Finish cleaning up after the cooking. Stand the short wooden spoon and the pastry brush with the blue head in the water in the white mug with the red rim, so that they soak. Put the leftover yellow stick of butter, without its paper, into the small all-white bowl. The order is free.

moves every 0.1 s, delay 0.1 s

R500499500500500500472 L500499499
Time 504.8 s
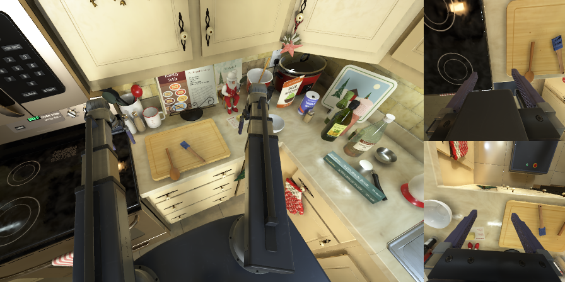C553 R547673398500600500408500461080e544610373 L395673374500600500592500539080e405610350

R500499503502498501500 L500499500502500501500
R501499507504496501500 L500499500506500502500
R504498513508492501500 L500497500511500504500
R508497520512489500500 L499495500516500507500
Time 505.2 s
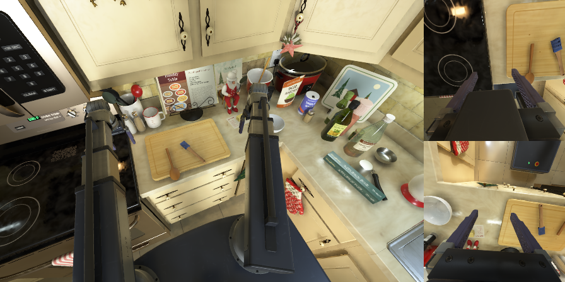C553 R548673400499600504409501458071e545610372 L395673374498600505592500539080e406610348

R513496523514488498500 L500492500518500508500
R517494524514487496500 L501489500519500508500
R522492523514487493500 L507486506519499508500
R526491521513488491500 L518483515518497508460
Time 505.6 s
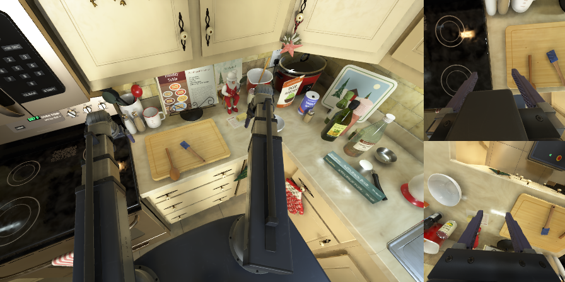C553 R554671409500597522419513443052e549610371 L396670374487595530592500539080e412610334

R529490518512489488500 L531484524515495507460
R532489517511490486500 L541487530511494505460
R534488513509491485500 L546489530508494504500
R535488510507492484500 L549490528507494503500
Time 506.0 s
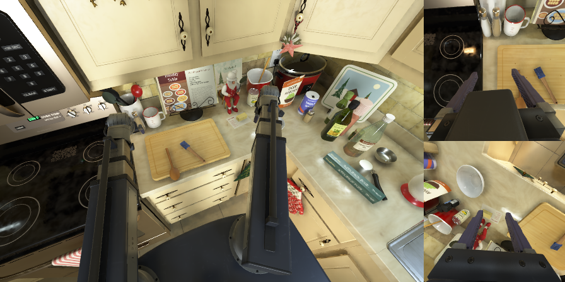C553 R566668417511591539433536435052e553610369 L409664385476586546589501545076e428610331

R536487507505493482500 L551490524507493503464
R537486504504493481500 L552490520507493503500
R537485501502494481500 L553490515506493503500
R538485497500495481500 L553489511506493504500
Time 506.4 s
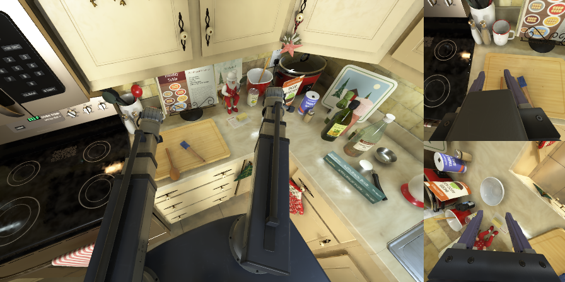C553 R581663420529584547451555432052e556610367 L431660394467579551584500554040e449610337

R537484495498496480500 L554488506506493504500
R536484492497496480500 L555488501506493504500
R535484490495497480500 L555488496506493504500
R535484487494498481500 L554488492506493504500
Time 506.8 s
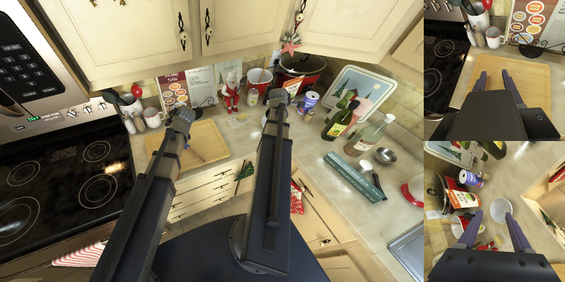C553 R597657417548575547473563427052e559610365 L454656396457572554578500563035e472610338

R533484485493499482500 L552488488506493504500
R531484483492499483500 L550488484505494504500
R525485485492500485500 L542490483504495504500
R518488488493500489500 L530492485503496503500
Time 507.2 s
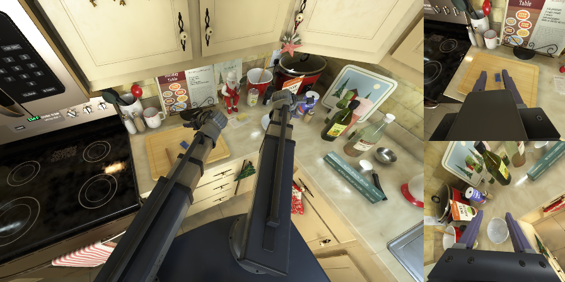C553 R610651411564565540490559420052e562610363 L475651391447565555572500570035e495610335

R510492492496500493500 L517495490502497502500
R503496496498500497500
L500499499
hold
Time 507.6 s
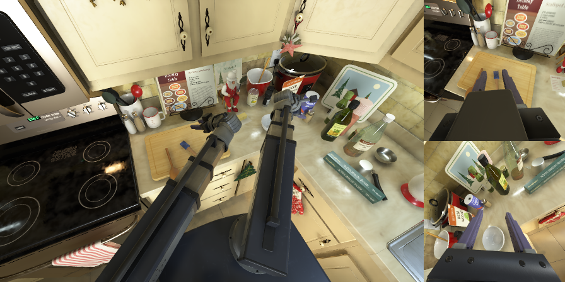C553 R615649409570562537495556417052e563610362 L482649388444562554569500572035e505610332

hold
hold
R499498499
R498498499 L498499500
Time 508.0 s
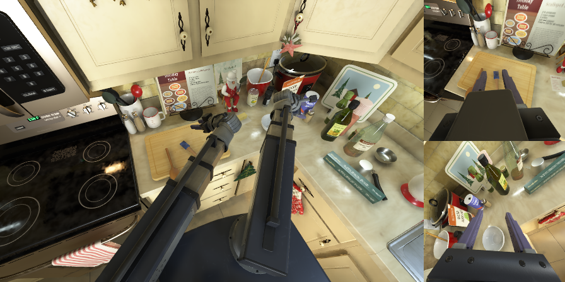C553 R615649409570562537494556417052e563610362 L482649388444562554569500572035e505610332

hold
hold
hold
R499500500 L498501499
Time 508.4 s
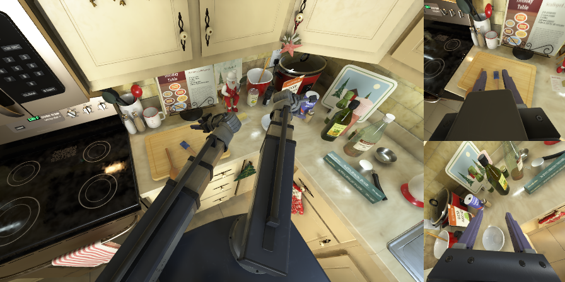C553 R614649409570562537495556417052e563610362 L482649388444562554569500572035e505610332

R499503500e500505500 L498504499e499505500
R498508499e499510500 L498509500e500510500
R498513499e499515500 L499514500e500515500
R499518500e500519500 L499519500e500519500
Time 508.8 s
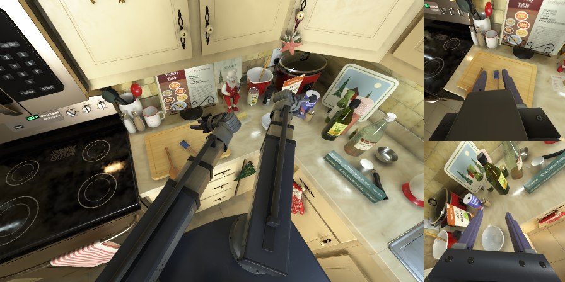C553 R614649409570562537494556417052e563609362 L482650388444562554569500572035e505609332

R499522500e501522501 L499523499e500522501
R499526500e502523501 L499527499e499523501
R499529499e502524502 L499529500e498524502
R499527499e502523502 L499528500e499523502
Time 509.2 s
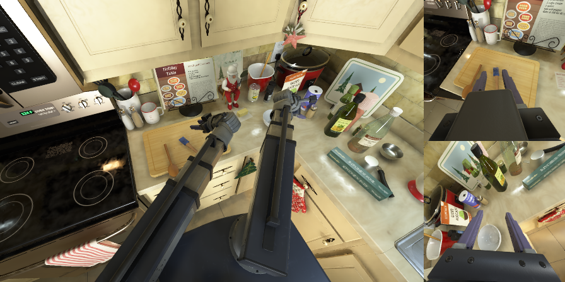C553 R614650409569562536494555417052e563609362 L482650388444563554569500572035e505609332

R499525500e500523501 L499526500e500523501
R499525500e500523501 L499526499e500523500
R499525500e500523501 L499526499e500523500
R499525499e500523500 L499526499e500523500
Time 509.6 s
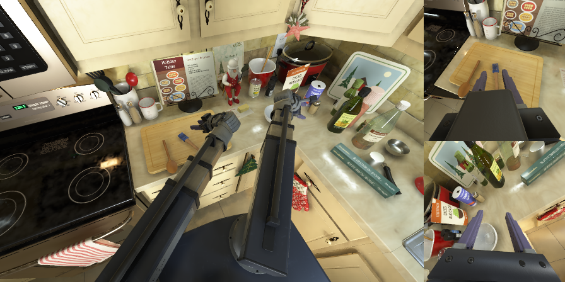C553 R614650409569563536494555417052e563609362 L482650388445564553569500572035e504609332

R499524499e500523500 L499525500e500523500
R499524500e500523500 L499525500e500523501
R499525500e500523501 L499526500e500523501
R499525500e500523501 L499525499e500523500
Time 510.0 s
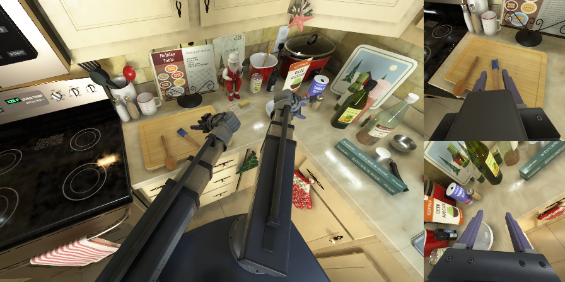C553 R614650409569563536494555417052e563609362 L482650388444564553569500572035e504609332

R499524499e500523500 L499525499e500523500
R499525499e500523500 L499526500e500523501
R499524500e500523500 L499525500e500523501
R499525500e500523501 L499525500e500523500
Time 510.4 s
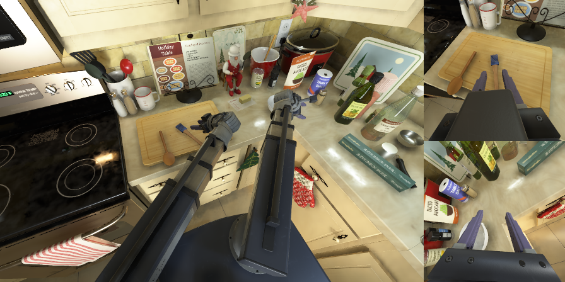C553 R614650409569563536494555417052e563609362 L482650388445564553569500572035e504609332

R499524500e500523500 L499525499e500523500
R499525499e500523500 L499526499e499523500
R499525499e500523500 L499526500e499523501
R499525499e500523500 L499526500e500523501
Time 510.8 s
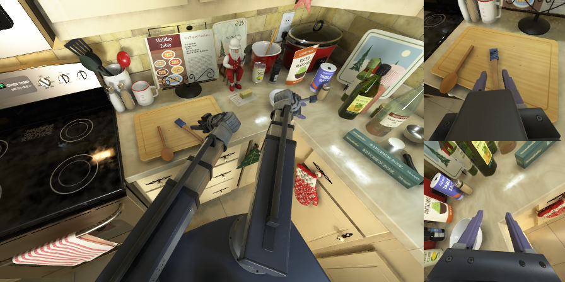C553 R614650409569563536494555417052e563609362 L482650388445564553569500572035e504609332

R499523500e499523500 L499524500e500523500
R499519500e498523499 L499520499e501523498
R498514500e498519499 L499515499e501519498
R499508499e499511500 L499509499e501511499
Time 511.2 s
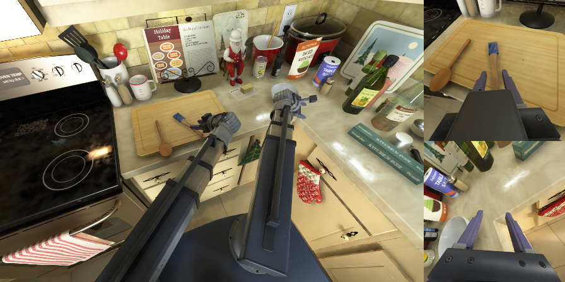C553 R614649409569562537494555417052e563610362 L482650388444563554569500572035e505610332

hold
hold
R499498500 L499499500
hold
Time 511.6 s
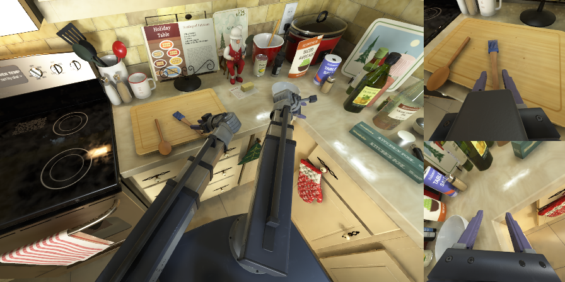C553 R614649409570561537495556417052e563610362 L482649387444562554569500572035e505610332

hold
L499504500498500498500
L498509501496500496500
L497514502494500493500
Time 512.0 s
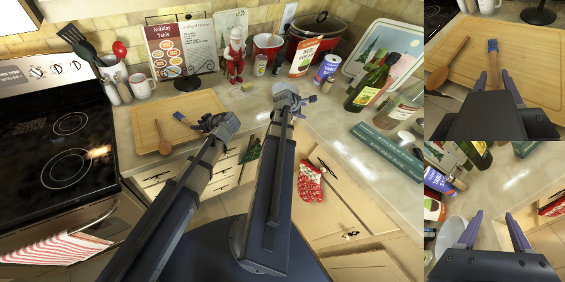C553 R614649409570562537495556417052e563610362 L482651388445564553569500572035e505610332

L498516502493500492500
L498514501493500493500
L498510500495500495500
L499505499497500497500
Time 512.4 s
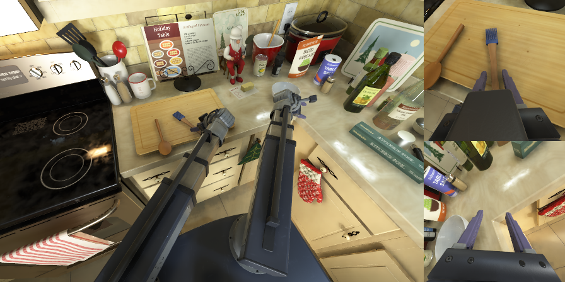C553 R614649409570562537495556417052e563610362 L481657388451574547569500572035e501610336

hold
hold
L499499500500500499465
hold
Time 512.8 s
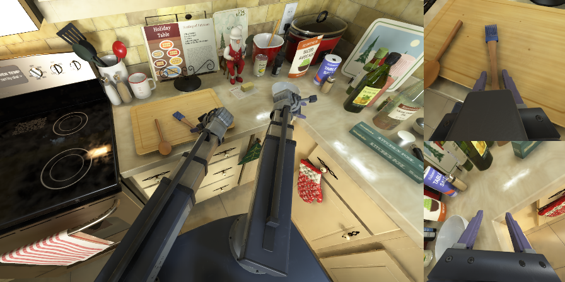C553 R614649409570562537495556417052e563610362 L481658388453575545569500572035e500610337

hold
hold
hold
hold
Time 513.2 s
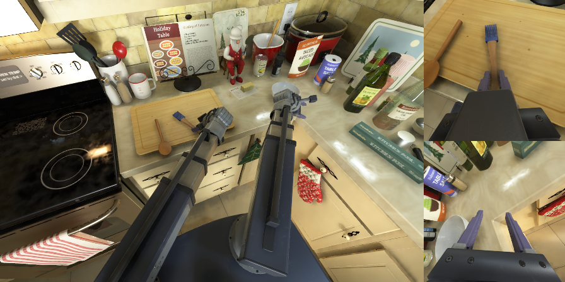C553 R614649409570562537494556417052e563610362 L481658388453576545569500572017e500610337

hold
hold
hold
hold
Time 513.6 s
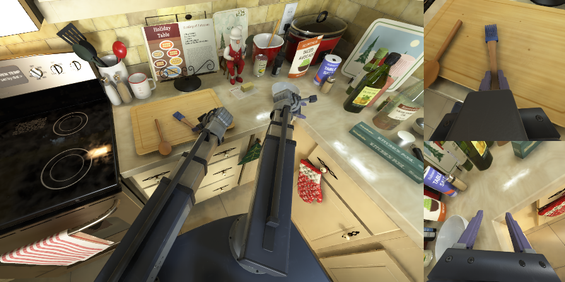C553 R614649409570562537494556417052e563610362 L481658388453576545569500572016e500610337

R499497500 L499498500
R499492500e499494500 L499493500e501494500
R499485499e499487500 L499485499e501487500
R499477499e499480499 L499477499e501480499
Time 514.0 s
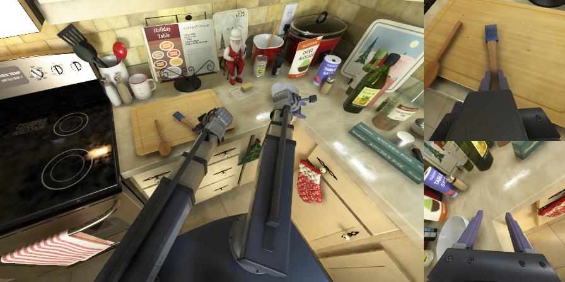C553 R614649409570562537494556417052e563611362 L481658388453576545569500572016e500611337

R499471499e498477499 L499471499e502477498
R499468500e497476499 L499469500500500500500e503476498
R499470500e498477499 L499470500e503477498
R499471499e499477500 L499471500e502477499
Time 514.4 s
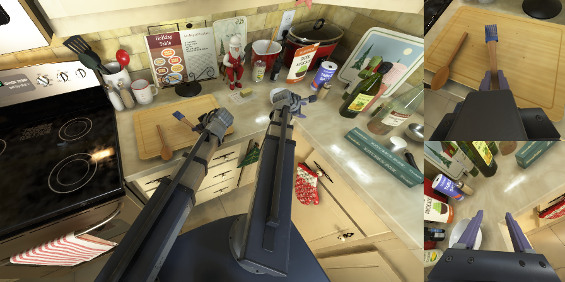C553 R614648409571560537495556418052e562612362 L481657388452575546569500572016e500612337

R499472499e499477500 L499472500e501477499
R499472500e499477500 L499472499e501477499
R499472500e500477501 L499472499e501477499
R499472500e500477500 L499472500e501477500
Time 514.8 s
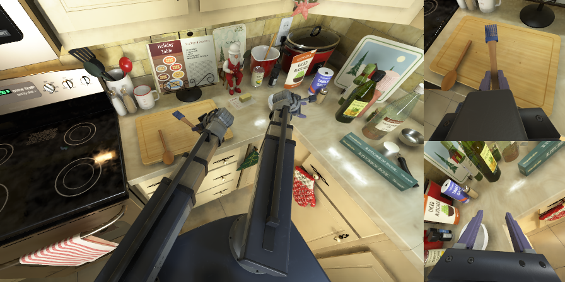C553 R614648409571560537495556418052e562612362 L481657388452574546569500572016e500612337

R499473499e500477500 L499473500e501477501
R499478499e502477501 L499477500e499477502
R499484499e502483501 L499484499e499483502
hold
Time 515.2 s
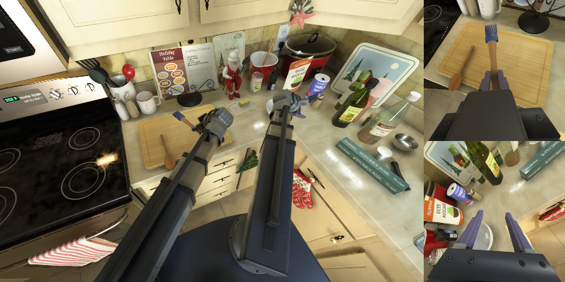C553 R614649409570561537495556417052e562611362 L481658388453575546569500572016e500611337

hold
L499500500
R499499500
hold
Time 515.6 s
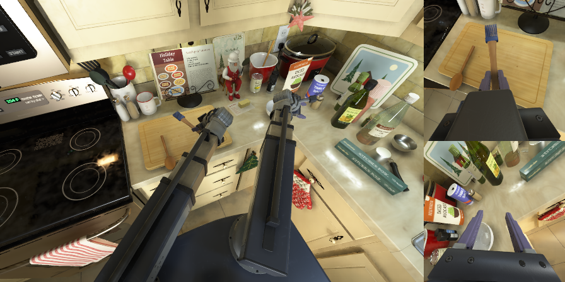C553 R614649409570562537494556417052e563610362 L481658388453576545569500572016e500610337

L498499500500500501500
L496498503499503503500
L493496506497506506500
L489495509495510509500
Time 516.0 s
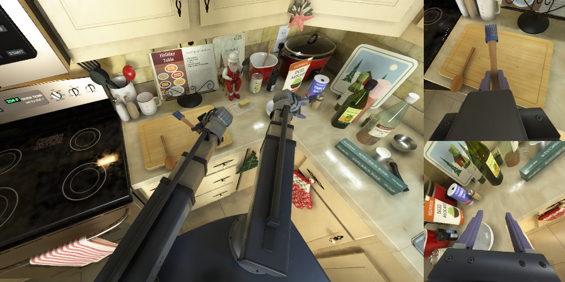C553 R614649409570562537494556417052e563610362 L480658389452575545570502571016e500610338

L486494512494512511500
L484493513493513512500
L484493513492513513500
L484493512492512513500
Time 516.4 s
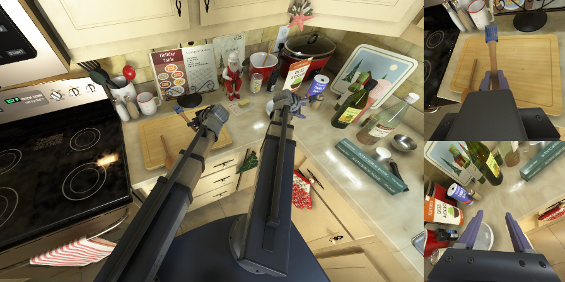C553 R614649409570562537494556417052e563610362 L475655394449572547580521556016e497610341

L485493512492512513500
L485493512492512513500
L484493512492512513500
L483493512492512513500
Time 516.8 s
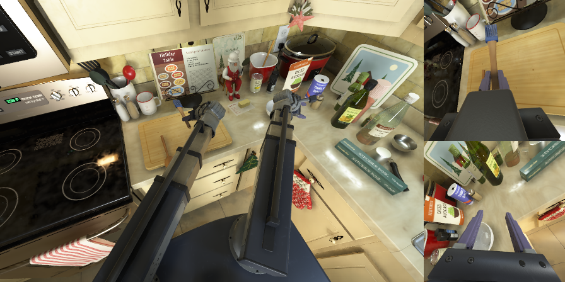C553 R614649409570562537494556417052e563610362 L469653400444568548583542538016e495610346

L484492511491512513500
L484493511491511513500
L483492511491511513500
L483492511491511513500
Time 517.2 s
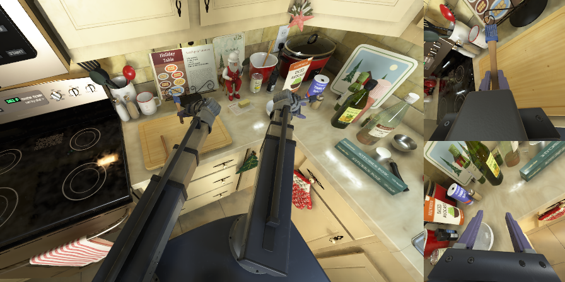C553 R614649409570562537494556417052e563610362 L462650404440564549578560517016e492610350

L484492511490511514500
L484492511490510514500
L483492510490510513500
L483492510490510513500
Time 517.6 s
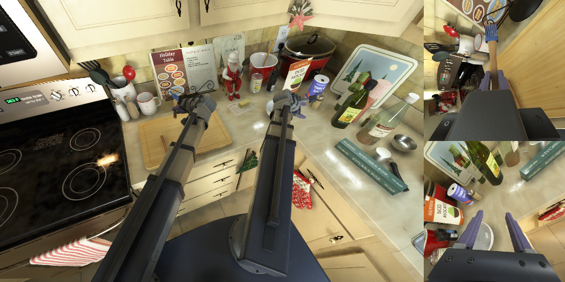C553 R614649409570562537494556417052e563610362 L456648409436559549566575496016e489610354

L483492510490510513500
L483492510489509513500
L483492509489509513500
L484492509489509513500
